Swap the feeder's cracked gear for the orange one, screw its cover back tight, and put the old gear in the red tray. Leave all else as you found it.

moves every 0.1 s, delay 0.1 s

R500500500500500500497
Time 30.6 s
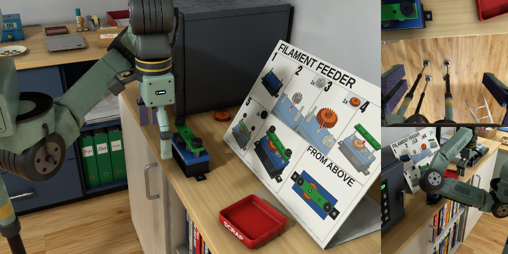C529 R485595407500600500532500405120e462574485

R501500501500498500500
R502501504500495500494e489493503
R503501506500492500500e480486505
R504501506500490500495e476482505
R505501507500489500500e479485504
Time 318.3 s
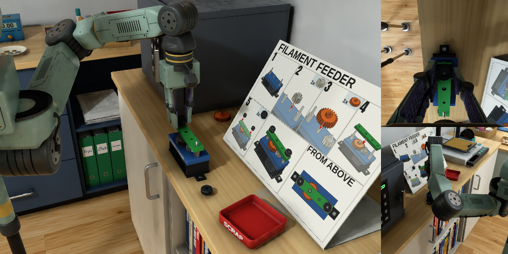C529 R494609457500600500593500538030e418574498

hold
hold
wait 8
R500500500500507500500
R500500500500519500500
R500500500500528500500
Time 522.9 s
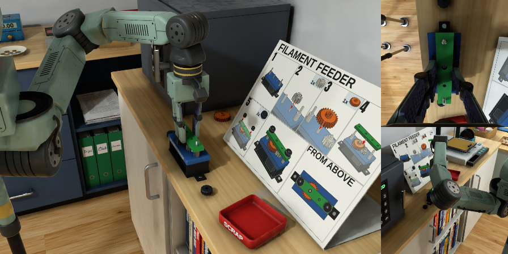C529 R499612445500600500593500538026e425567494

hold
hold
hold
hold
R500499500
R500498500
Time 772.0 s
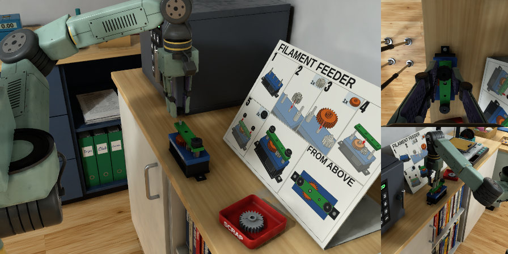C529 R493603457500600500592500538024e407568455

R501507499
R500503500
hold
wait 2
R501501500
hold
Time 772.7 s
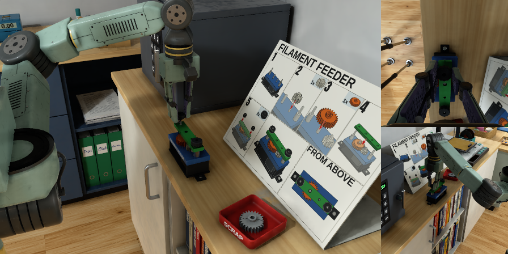C529 R494605457500600500592500538024e407570455

R500502500
hold
R499502500
R500502500
R500503500
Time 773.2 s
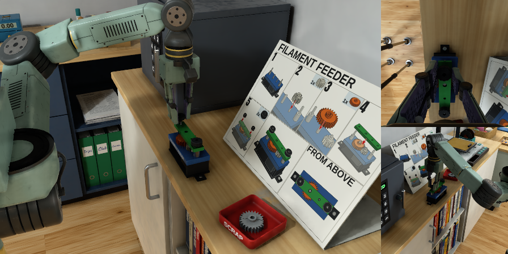C529 R494606457500600500592500538024e407570455

R501504500
R501504500
R500502499
R500502500
R500502500
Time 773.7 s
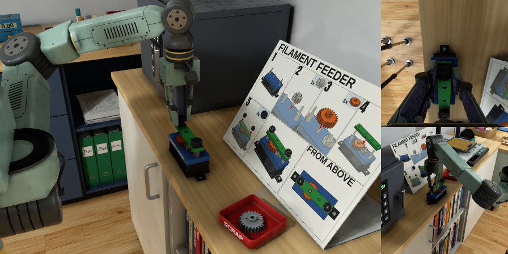C529 R494608457500600500592500538024e407571456

R500502500
R500503500
hold
R500500500
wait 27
R500500500500500500515
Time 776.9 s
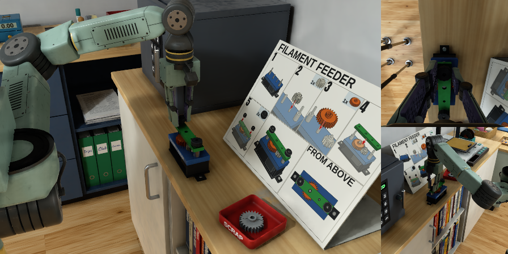C529 R494608457500600500592500538024e407571456

R500500500500500500514
hold
hold
hold
hold
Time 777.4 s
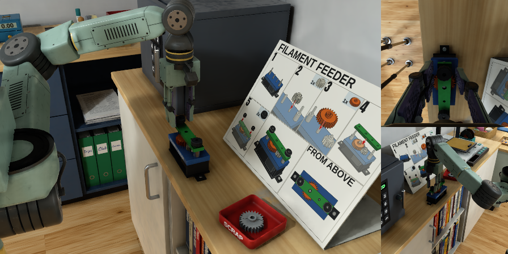C529 R494608457500600500592500538038e407571456

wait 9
Re504514507
Re509527513
Re511532514
Re513530511
Re512526509
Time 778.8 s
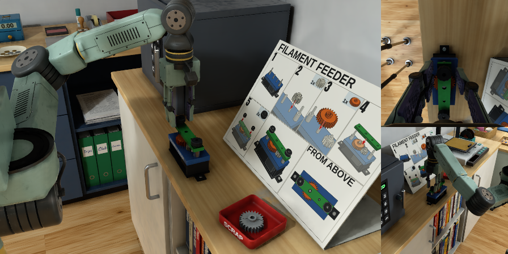C529 R494608457500600500592500538038e410580460

hold
hold
hold
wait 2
R500500500500499500500
hold
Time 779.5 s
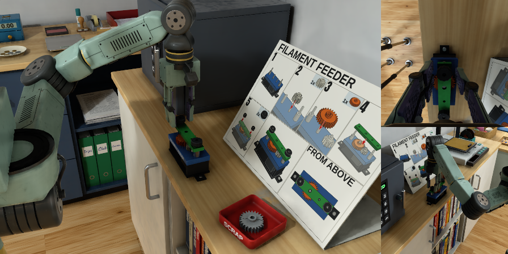C529 R494608457500600500592500538038e413586462

R500500500500499500500
hold
hold
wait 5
R500500500500500500462
hold
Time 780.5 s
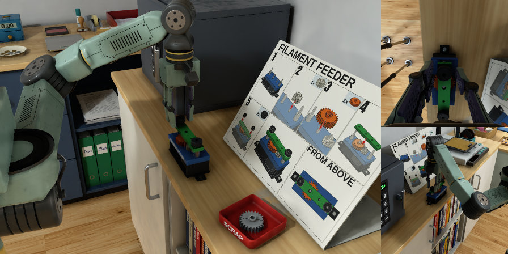C529 R494608457500600500592500539038e413586462

hold
hold
hold
hold
hold
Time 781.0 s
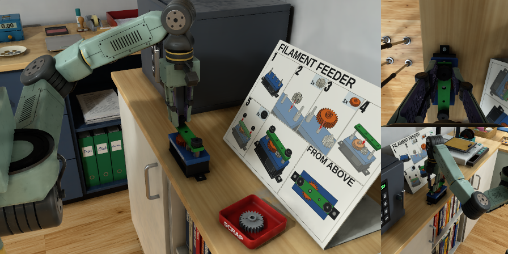C529 R494608457500600500592500540024e413586462

hold
hold
hold
hold
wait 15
R500500500500503500500
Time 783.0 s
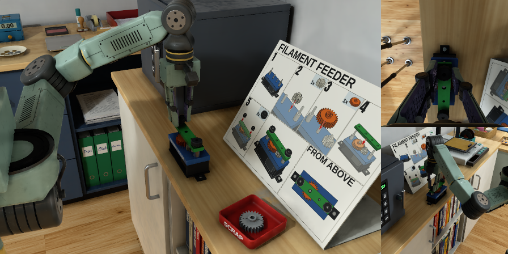C529 R494608457499600500592500540024e413586462

R500500500500516500500
R500500500500529500500
R500500500500534500500
R500500500500535500500
R500500500500535500500
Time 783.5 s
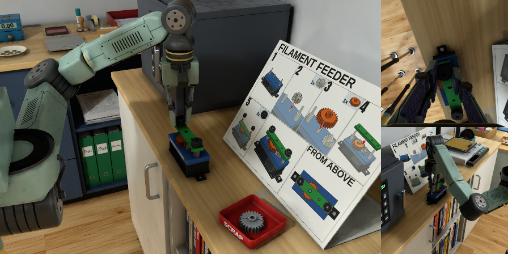C529 R494608457499600500600501505024e415589463

R500500501500536500500
R500500500500536500500
R500500500500535500500
R500500500500535500500
R500500501500535500500
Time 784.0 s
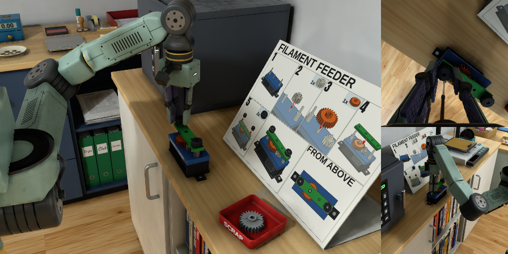C529 R494608457499600500582501443024e414589463

R500500500500536500500
R500500500500532500500
R500500500500519500500
hold
hold
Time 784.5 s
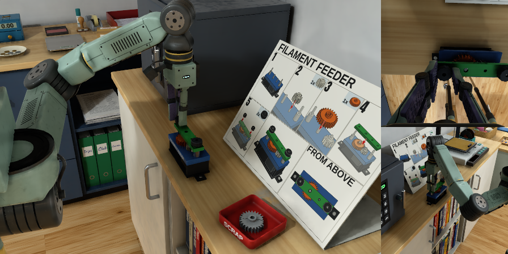C529 R494608457500600501539501408024e414589463

R500500500500500500514
hold
hold
hold
hold
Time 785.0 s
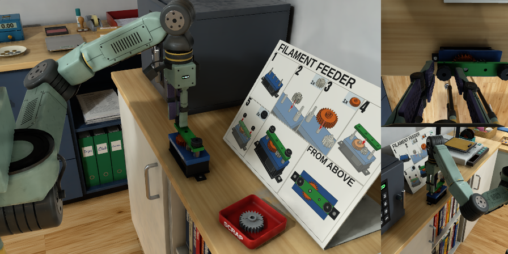C529 R494608457500600501538501407038e414589463

hold
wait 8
R500500500500497500500
R500500500500486500500
R500500500500475500500
R500500500500470500500
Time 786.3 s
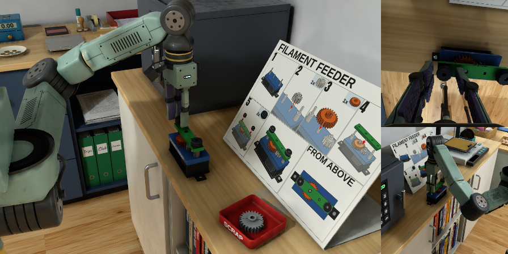C529 R494608457500600501551501414038e414588462

R500500501500469500500
R500500501500469500500
R500500500500469500500
R500500500500469500500
R500500500500469500500
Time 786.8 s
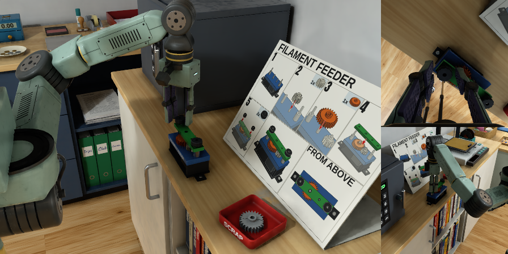C529 R494608457499600501590501455038e412583461

R500500501500472500500
R500500500500484499500
R500500500
hold
R500500500500500500500
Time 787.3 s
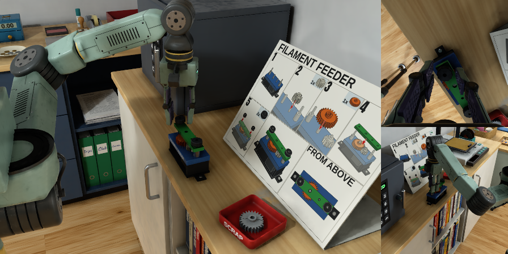C529 R494608457500600500599500487038e410579459

hold
hold
hold
R500500500500500500462
hold
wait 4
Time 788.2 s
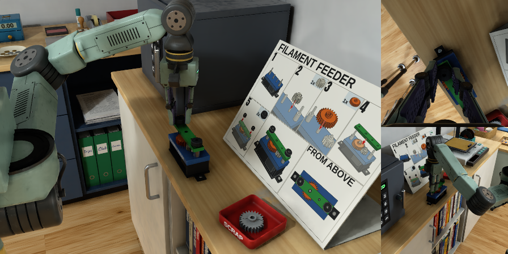C529 R494608457500600500599500487024e410579459

hold
hold
hold
hold
R500500500
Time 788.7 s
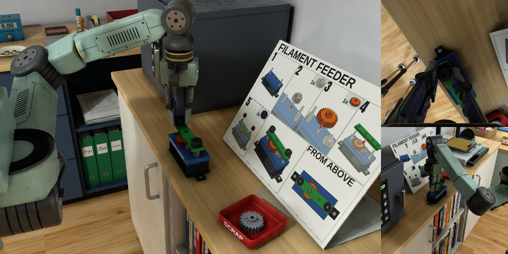C529 R494608457500600500599500487024e410579459

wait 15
R500500500500503500500
R500500500500514500500
R500500500500526500500
R500500500500530500500
R500500500500530500500
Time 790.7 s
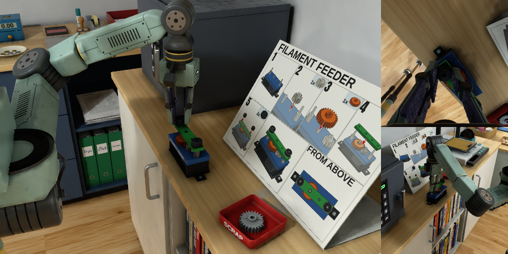C529 R494608457500600500594500467023e411582460

R500500500500531500500
R500500500500531500500
R500500500500531500500
R500500500500530500500
R500500500500528500500
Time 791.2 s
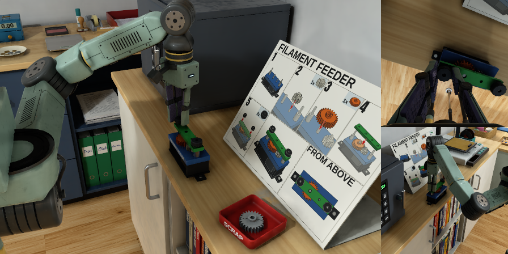C529 R494608457500600500561500421023e414588462

R500500500500517500500
hold
hold
R500500500500500500515
R500500500500500500514
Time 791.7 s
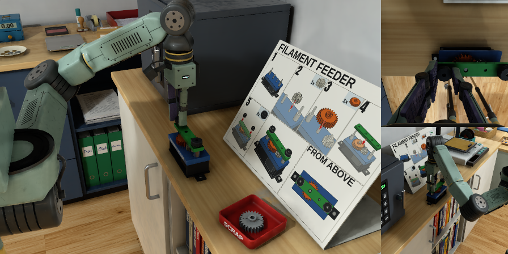C529 R494608457500600500538500407024e414589463

hold
hold
hold
hold
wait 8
R500500500500497500500
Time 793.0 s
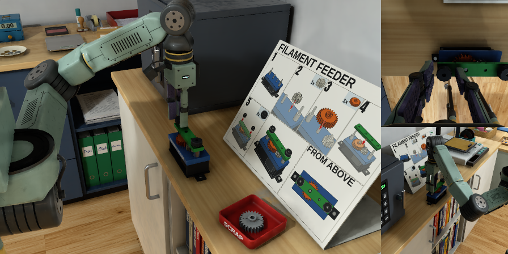C529 R494608457500600500538500407038e414589463

R500500500500486500500
R500500500500475500500
R500500500500470500500
R499500501500469500500
R500500501500469500500
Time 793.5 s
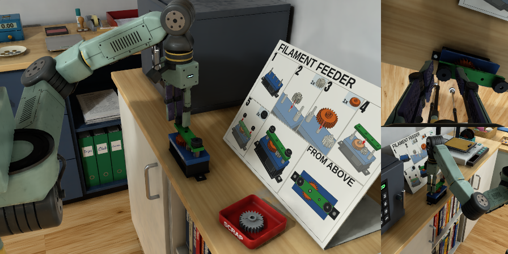C529 R494608457500600500565500424038e413587462

R500500500500469500500
R500500500500470500500
R500500500500469500500
R499500500500472500500
R500500500500484499500
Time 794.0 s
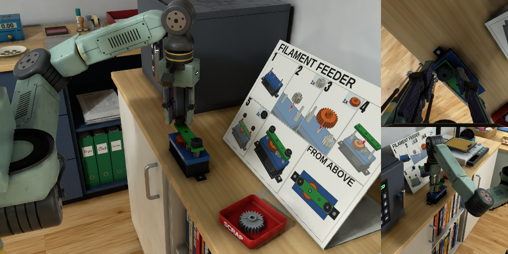C529 R494608457499600500596501472038e411581460

R500500500500495499500
R500500500500499500500
hold
hold
hold
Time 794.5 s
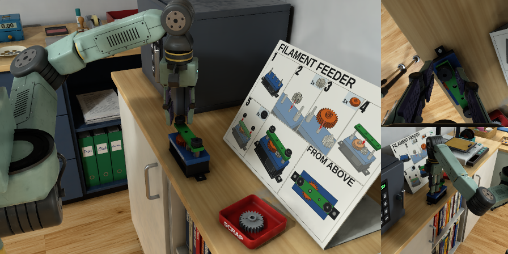C529 R494608457500600500599500487038e410580459

hold
R500500500500500500462
hold
hold
hold
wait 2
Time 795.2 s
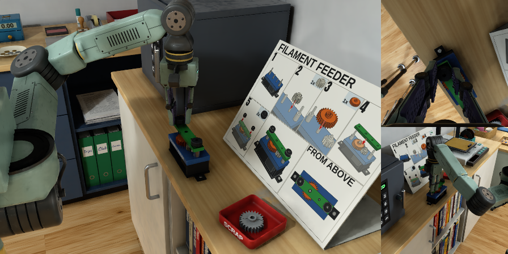C529 R494608457500600500599500487024e410580459

hold
hold
hold
R500500500
hold
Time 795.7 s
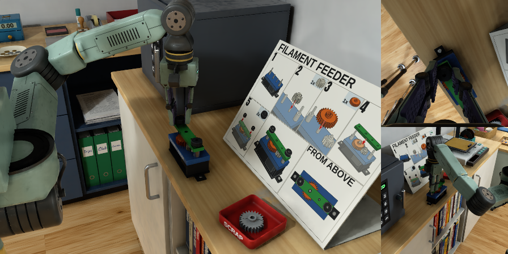C529 R494608457500600500599500487024e410580459

hold
hold
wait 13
R500500500500503500500
R500500500500514500500
R500500500500526499500
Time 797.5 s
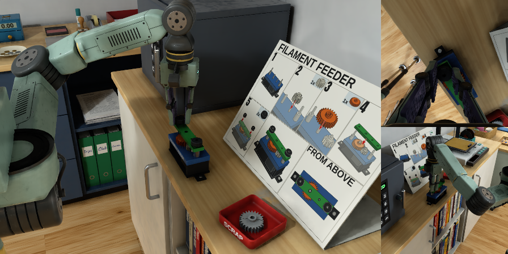C529 R494608457499600501598501483024e410579460

R500500500500531500500
R500500500500531500500
R500500500500530499500
R500500500500530500500
R500500500500531500500
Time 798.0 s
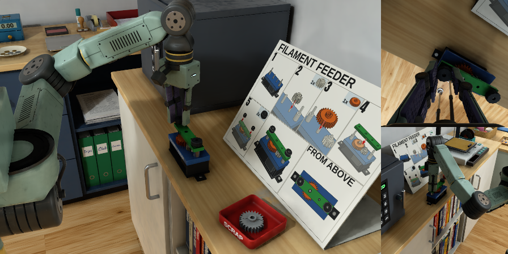C529 R494608457500600501574501432024e413586462

R500500500499531500500
R500500500499528500500
R500500500500517500500
hold
hold
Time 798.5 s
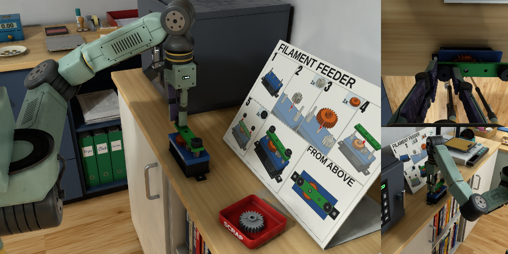C529 R494608457500600501538501407024e414589463

R500500500500500500514
hold
hold
hold
hold
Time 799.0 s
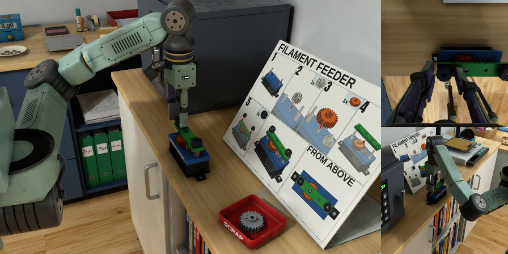C529 R494608457500600501538501407038e414589463

hold
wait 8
R500500500500497500500
R500500500500486500500
R500500500500475500500
R500500500500470500500
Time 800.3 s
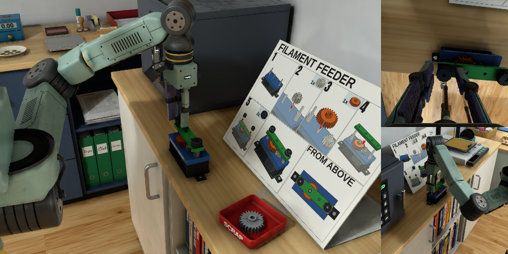C529 R494608457500600501550501414038e414588463

R499500500500469500500
R499500501500469500500
R500500500500469500500
R500500500500469500500
R500500500500469500500
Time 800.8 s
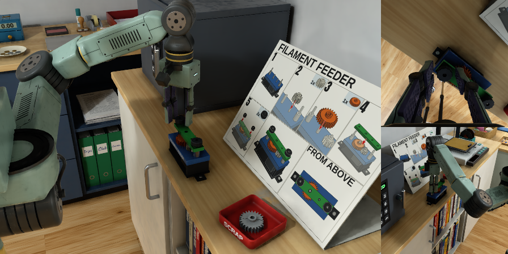C529 R494608457499600500590501456038e412583461

R500500500500473500500
R500500500500483499500
hold
hold
hold
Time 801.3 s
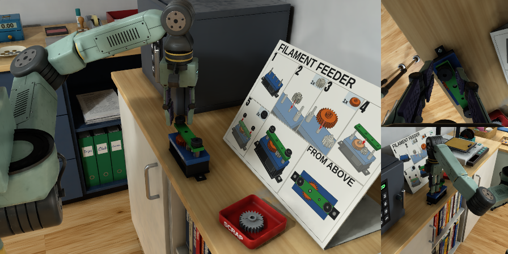C529 R494608457500600500599500486038e410580459

hold
hold
hold
R500500500500500500462
hold
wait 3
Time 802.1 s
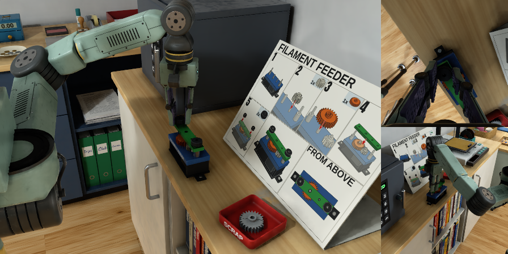C529 R494608457500600500599500486025e410580459

hold
hold
R500500500
hold
hold
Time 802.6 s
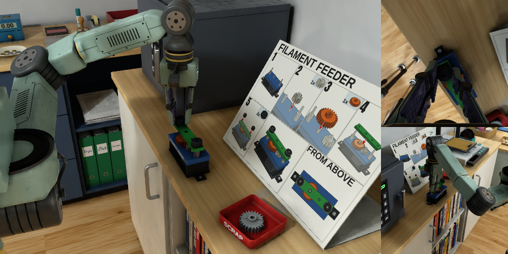C529 R494608457500600500599500486024e410580459

hold
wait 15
R500500500500503501500
R500500500500514501500
R500500500500525500500
R500500500500531500500
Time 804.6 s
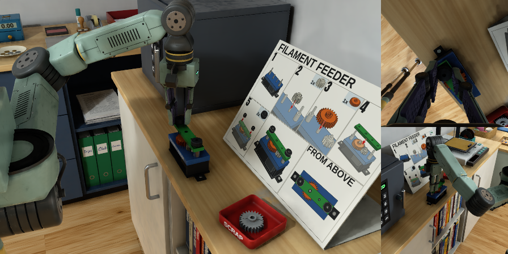C529 R494608457500600500596500473024e410581460

R500500500500531501500
R500500500500531500500
R500500500500531500500
R500500500500531501500
R500500500500530500500
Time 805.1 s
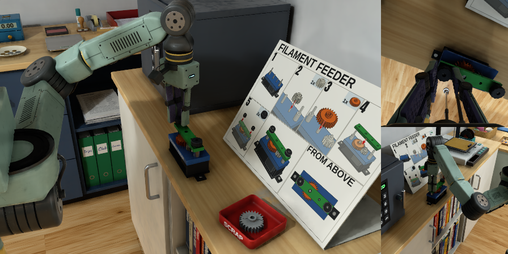C529 R494609457500600500565500424024e413587462

R500500500500528500500
R500500500500517500500
R500500500500506500500
hold
hold
